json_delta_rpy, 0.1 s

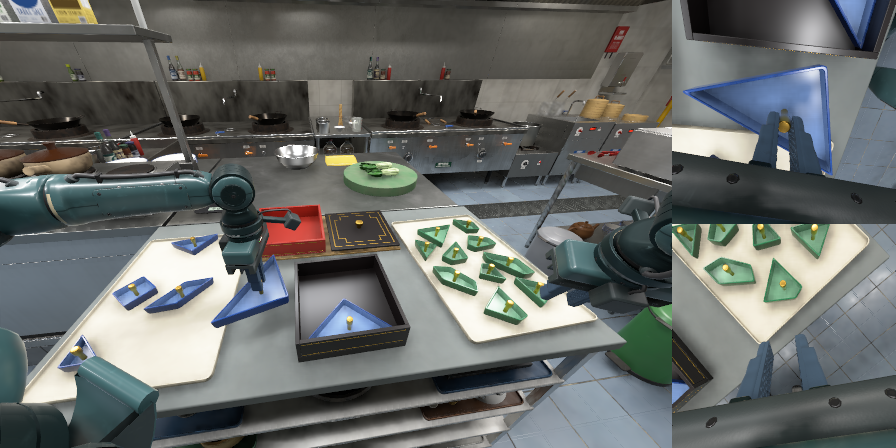R 477 -212 1018, 42 0 -91, 0 -100 0, 25. L 373 303 955, 0 -1 -100, -93 -38 1, 12. Base. Head 21 33. Camera 112 32 1318, 78 30 -55, 36 -93 0

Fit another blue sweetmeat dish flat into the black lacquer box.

{"left": {"position": {"x": 14.0, "y": -21.8, "z": -0.3}, "rotation": {"roll": 0.1, "pitch": -0.2, "yaw": 6.8}, "grip": 0.00}}
